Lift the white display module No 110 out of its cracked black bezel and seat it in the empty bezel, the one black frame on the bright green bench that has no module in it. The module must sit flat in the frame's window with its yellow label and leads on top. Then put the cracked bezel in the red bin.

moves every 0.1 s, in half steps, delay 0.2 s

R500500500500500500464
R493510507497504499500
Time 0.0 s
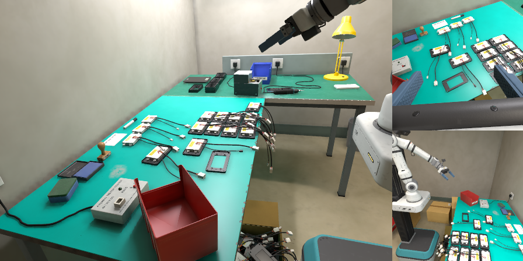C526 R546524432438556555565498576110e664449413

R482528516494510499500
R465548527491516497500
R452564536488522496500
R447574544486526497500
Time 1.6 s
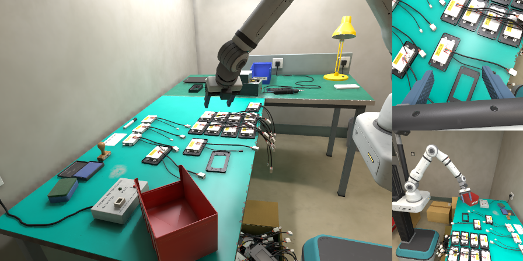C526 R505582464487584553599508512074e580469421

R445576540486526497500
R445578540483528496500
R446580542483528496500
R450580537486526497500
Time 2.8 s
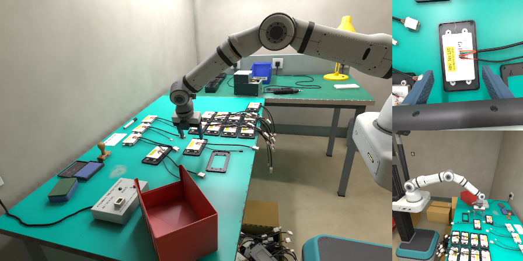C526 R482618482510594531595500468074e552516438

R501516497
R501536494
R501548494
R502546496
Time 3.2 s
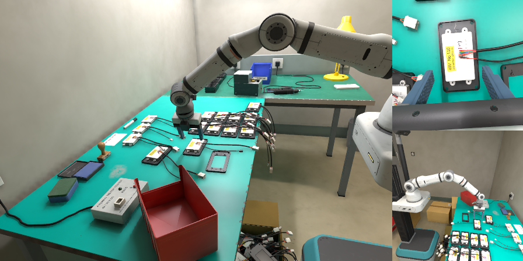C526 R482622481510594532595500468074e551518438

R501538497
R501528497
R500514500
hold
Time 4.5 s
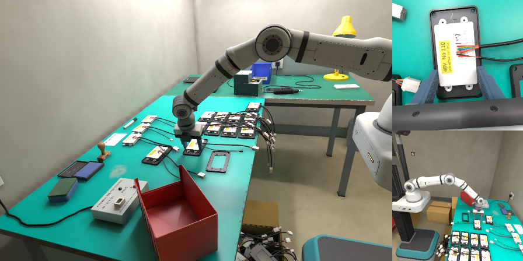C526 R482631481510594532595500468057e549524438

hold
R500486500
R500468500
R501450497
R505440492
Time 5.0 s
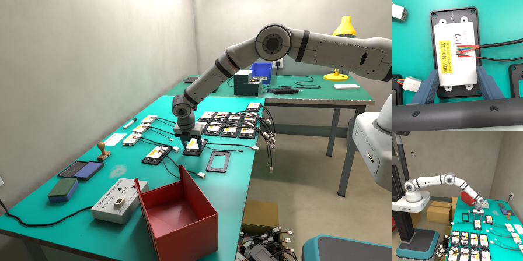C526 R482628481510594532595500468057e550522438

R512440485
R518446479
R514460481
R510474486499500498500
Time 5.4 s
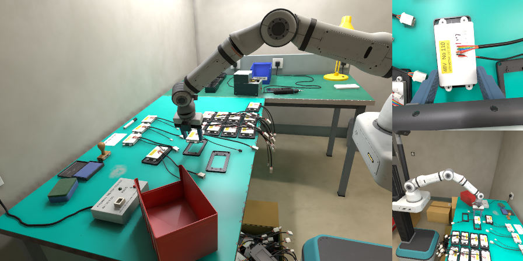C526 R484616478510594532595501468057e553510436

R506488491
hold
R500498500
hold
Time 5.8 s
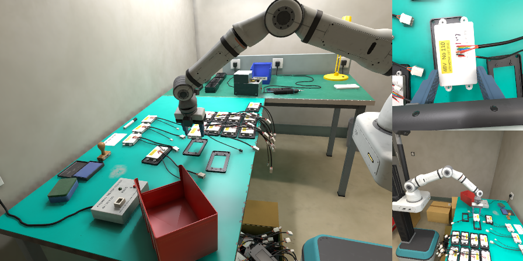C526 R486612475511594531595500468057e554507435

R502496499
R510484486
R521472470
R537464450500498500500
R549462433500496500500
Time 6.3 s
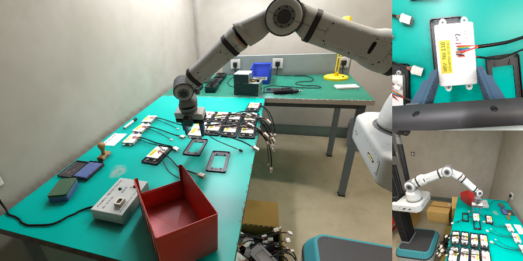C526 R487610474510594531595500468057e556503433

R556478421
R558502420499498498500
R549538433501496497500
R537568447
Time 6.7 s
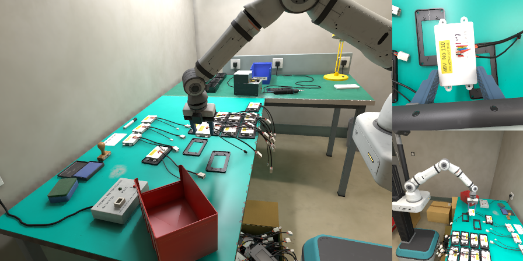C526 R497605458509594532595501470057e562489424

R523584466500498500500
R514582481
R507562493
R503542498
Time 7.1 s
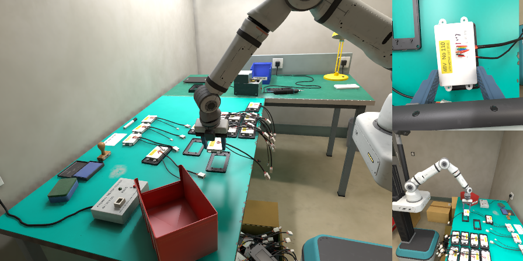C526 R504620449509594532596500472057e558495421

R500520500
hold
hold
hold
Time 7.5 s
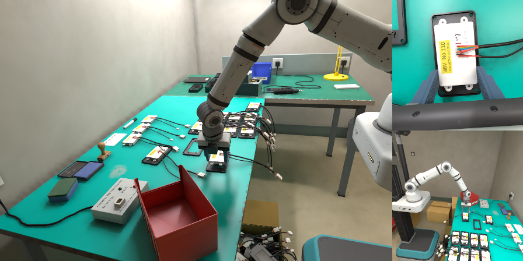C526 R505628448509594532596500472057e555499421

R500506500
R500512500
R500512500
R500510500
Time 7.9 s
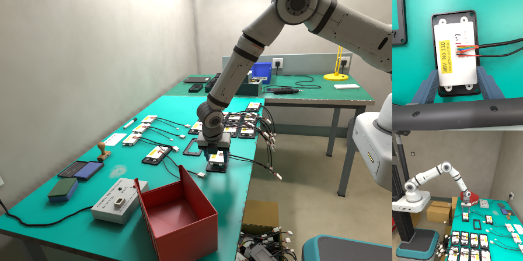C526 R505629448509594532596500472057e555500421

R500510500
R500508500
R502504499
hold
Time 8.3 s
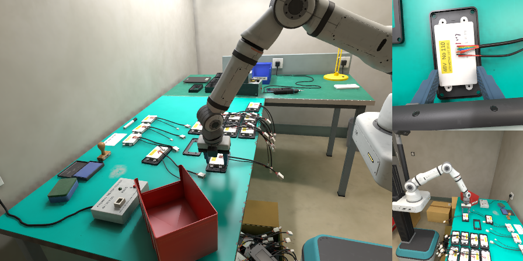C526 R505631448509594532596500472057e554501421

hold
hold
R501502502500500500515
R501502502500500500509
hold
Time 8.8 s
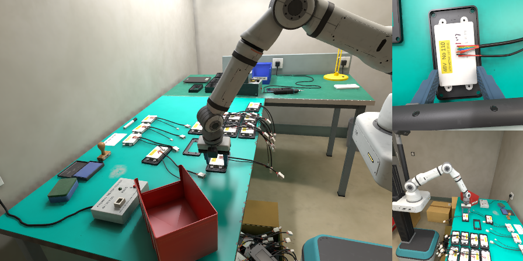C526 R505631448509594532596500472057e554501421

R500500500
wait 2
R498480501500502500500
R499460503498508501500
R500454507492518503500
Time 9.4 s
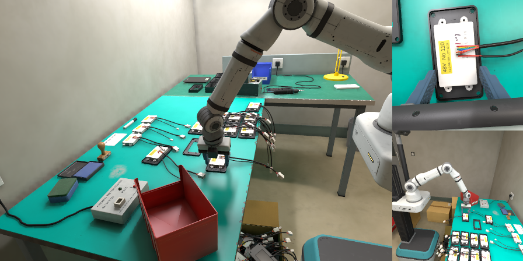C526 R505631448509594532596500472066e555501421

R500460514489528505500
R499466520487532506500
R498470523488534508500
R496476527488534508500
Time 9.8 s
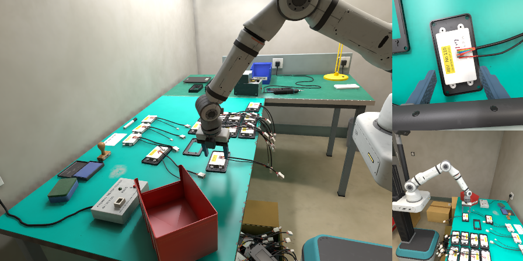C526 R505622450511596525590501457066e558495425

R495480532489534509500
R493486538489534512500
R494488539489534512500
R493490540490534511500
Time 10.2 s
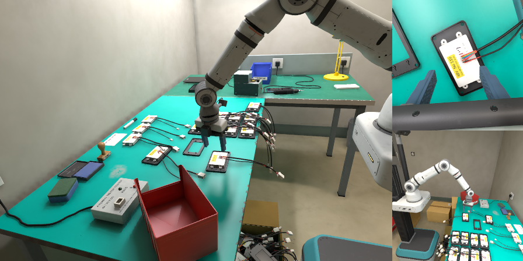C526 R504617456509599514576502435066e561493432

R491492541490534511500
R491496541491534513500
R491496541494532513500
R491498541494532513500
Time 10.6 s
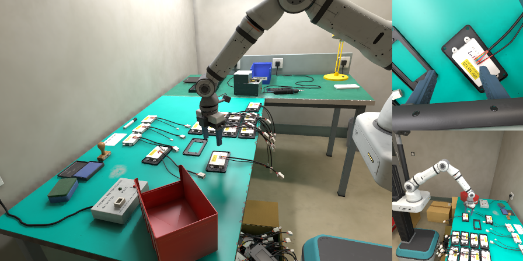C526 R502615465503600505557502418066e564493440

R492500543494534513500
R492504543495534515500
R492504543497534514500
R492504543497534514500
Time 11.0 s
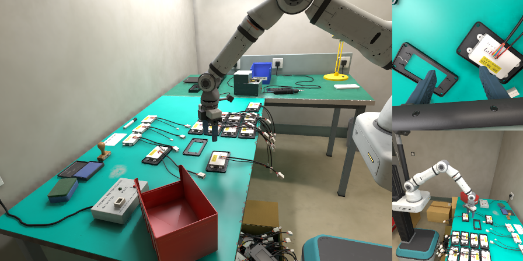C526 R500615475493600501534503406066e566494446

R490506544498534516500
R490508544498534516500
R492508543498532516500
R492508546498532516500
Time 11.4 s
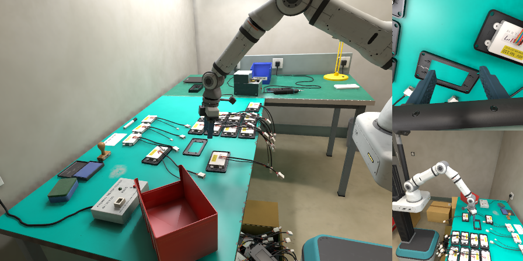C526 R498616485483598502508503400066e568495451

R490510544500534514500
R491510541500532514500
R493508538500528514500
R496506531500522512500
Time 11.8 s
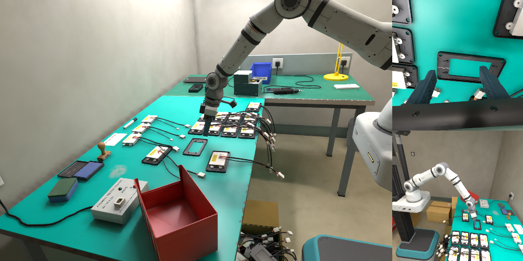C526 R496619494473596506482502402066e568498456

R497504521502514506500
hold
R498498501500502500500
hold
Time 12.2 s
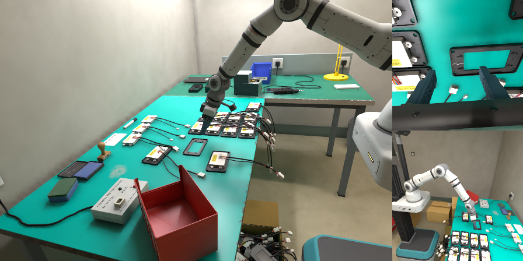C526 R495620500468594511469500405066e569499457

hold
R489516502500500500478
R480534506
R475552506
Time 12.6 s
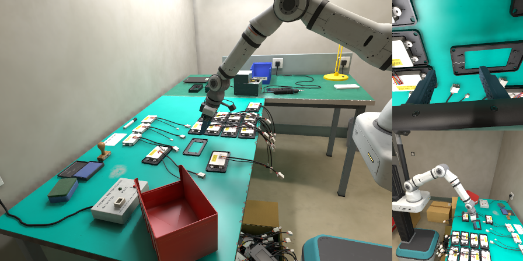C526 R495620500468594511468500405066e568500458

R475556506
R486546504
R495532503
R500516500
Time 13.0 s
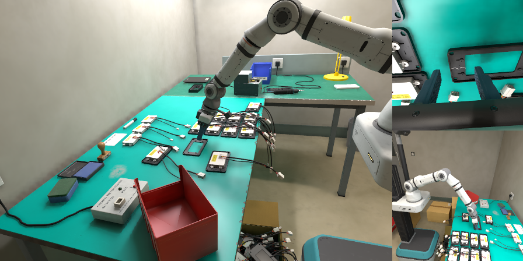C526 R490631502468594511468500405044e564511460

hold
hold
R500504500500500500470
hold
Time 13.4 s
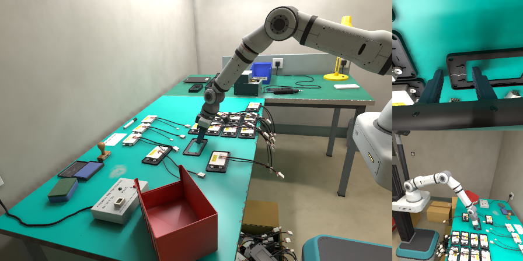C526 R489633502468594511468500405044e563512460

hold
hold
hold
hold
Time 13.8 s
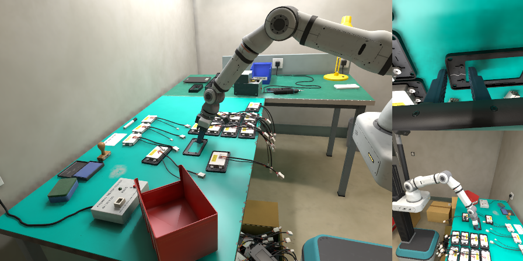C526 R489633502467594511468500405027e563512460

hold
hold
R502486499
R501464497
R496444483
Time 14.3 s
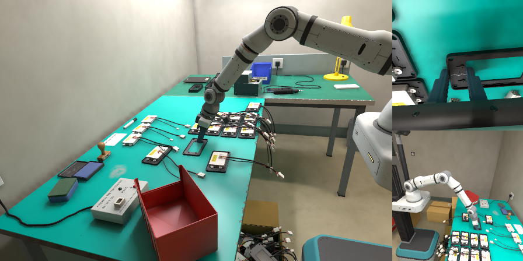C526 R489633502468594511468500405026e563512460

R494438468
R492450465
R493466471
R497484485
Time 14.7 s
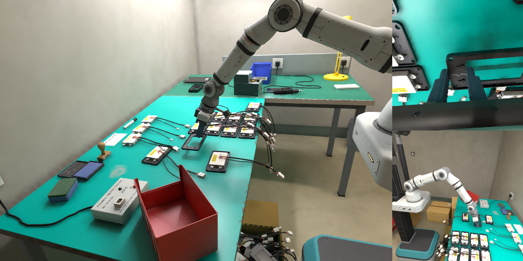C526 R489622497467594511468500405026e565502455

hold
R500500500
hold
R500498496
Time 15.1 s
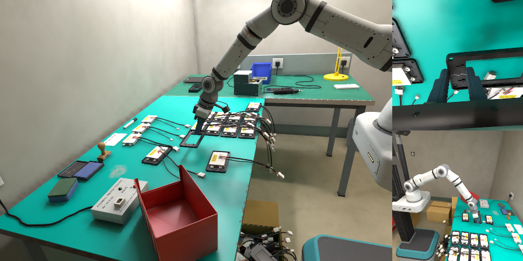C526 R488619494468594511468500405026e565501454

R497486481499496498500
R491472460500492496500
R488456437500486493500
R485444422499482491500
R484438413497482492500
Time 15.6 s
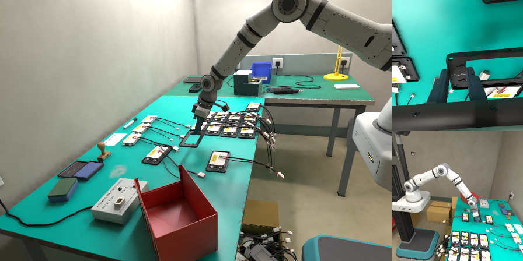C526 R486615488469595509472500404026e566496449

R482438409497482492500
R481444405498480489500
R482452402498480489500
R480462399499480491500
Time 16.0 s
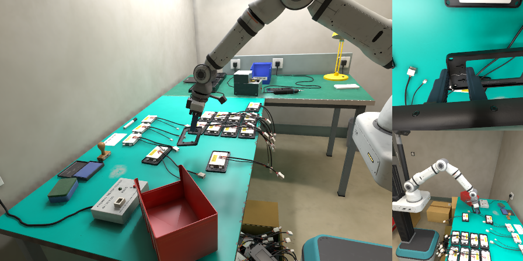C526 R483602469474597504486501401026e566489438

R480472396501480490500
R478484393501480490500
R477494391501480490500
R480500392501482490500
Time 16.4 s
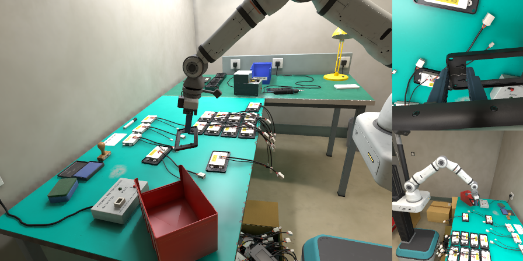C526 R478594447482598501501501400026e564487426

R478500393501482490500
R478498393501480490500
R478500393499480491500
R478500393500482493500
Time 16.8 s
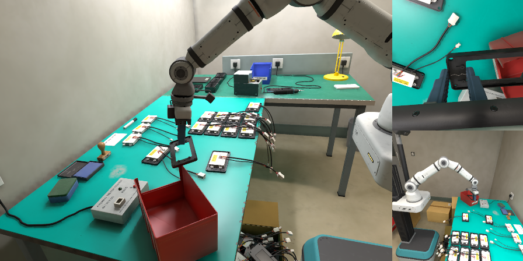C526 R473594423489599500516502401026e560491414

R480502392502482492500
R480502392502480492500
R480508399502482492500
R484534427500486493500
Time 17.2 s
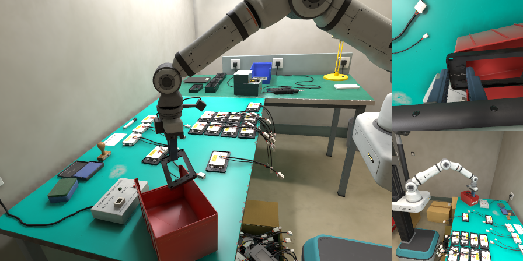C526 R468594399496600500530501405026e555499402

R492566458
R496586483
R500588496498498501500
R502588499
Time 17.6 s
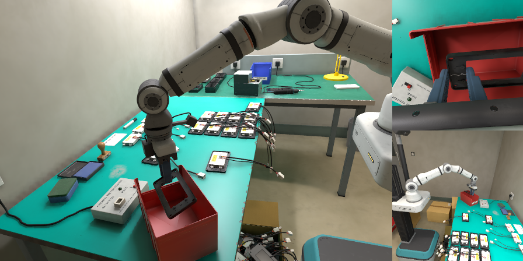C526 R465604385500600500538500407026e550512396

R501586502500500500500
R500570500
R500554500
R502538499
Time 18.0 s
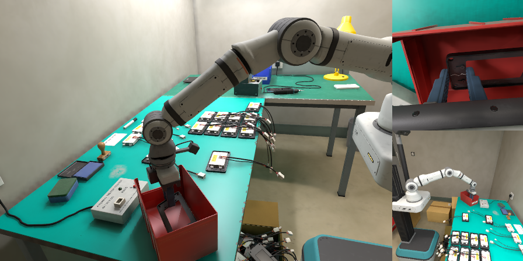C526 R465623385501600500539500408026e546523396

R503528501
R500516500
hold
hold
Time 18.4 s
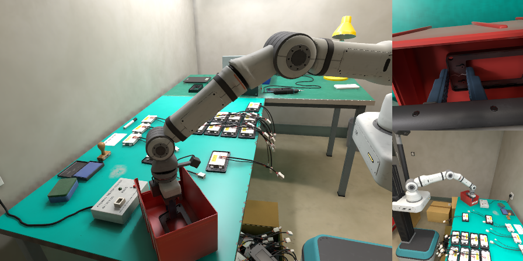C526 R465631385500600500539500408026e545526396

hold
R501502502502500499522
hold
hold
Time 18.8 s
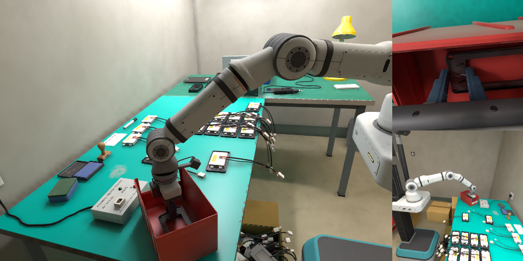C526 R465631385500600500539500408026e545527396

hold
hold
hold
hold
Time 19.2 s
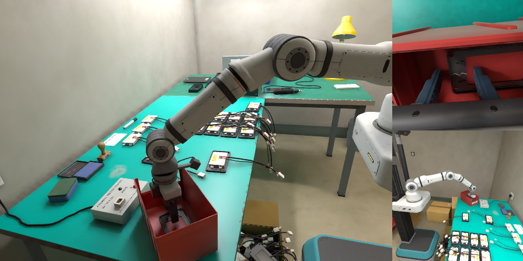C526 R465631385500600500539500408048e545527396

hold
R500480500
R500458500
R500434500
R502418499
R500408500
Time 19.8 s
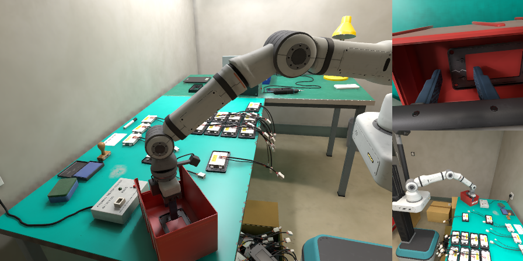C526 R465625385500600500539500408048e547521396

R500404500
R500410500
R500422500
R500442500
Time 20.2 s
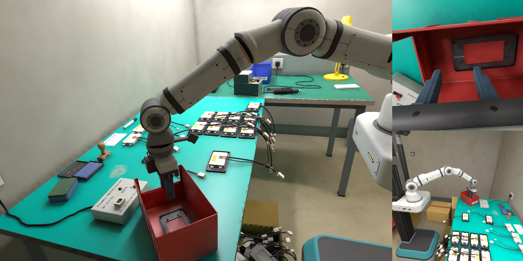C526 R465606385500600500539500408048e550510396

R500462500
R500482500
R500494500
hold
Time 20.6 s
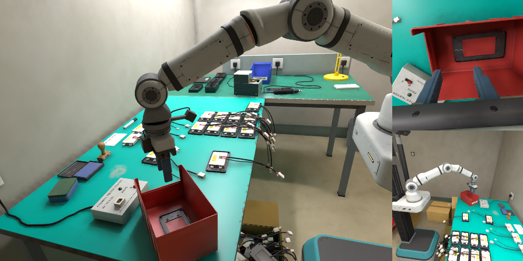C526 R465594385500600500539500408048e552506397

hold
hold
hold
hold
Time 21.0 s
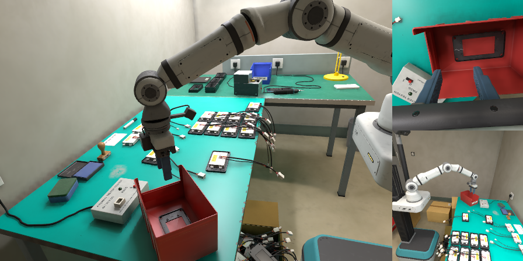C526 R465594385500600500539500408048e552506397

hold
hold
hold
hold
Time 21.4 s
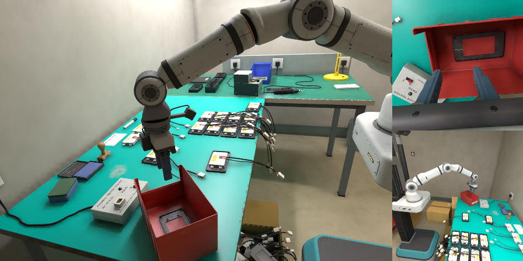C526 R465594385500600500539500408048e552506397

done
